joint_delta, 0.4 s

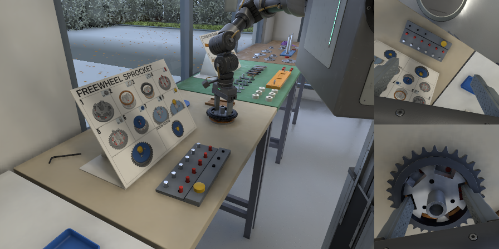R joints 80 66 -118 121 -59 -22 100, 338 -415 915, 1 0 -100, 65 -76 1, 73. L joints 138 6 -87 120 -69 45 -146, 317 16 1345, 0 0 -100, 0 100 0, 110. Torso joints 878. Base. Camera 296 588 1358, 17 -87 -45, -98 -19 0

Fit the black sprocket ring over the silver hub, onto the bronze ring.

R488496500491512494493507 L500501500502500499501500 B500500500
